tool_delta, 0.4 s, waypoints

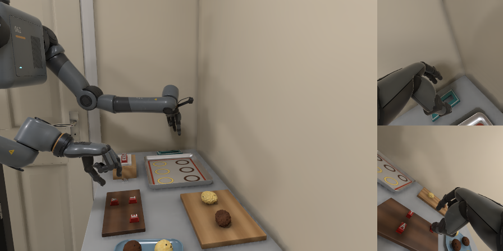R -218 293 702, 42 91 2, 89 -42 16, 19, tips 17 22 124, 26 70 125, 6 44 75, -13 40 66. L -50 291 1291, 16 99 5, 17 2 -98, 65, tips 17 -6 124, 27 -87 125, 6 -88 125, -13 -40 67. Camera 418, 0 20 98, 100 -1 0

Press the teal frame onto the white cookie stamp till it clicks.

R500500500500500500501t500499500i500500500m500500499r500500500 L451515563499481485501t500501500i500500499m500500500r500500499
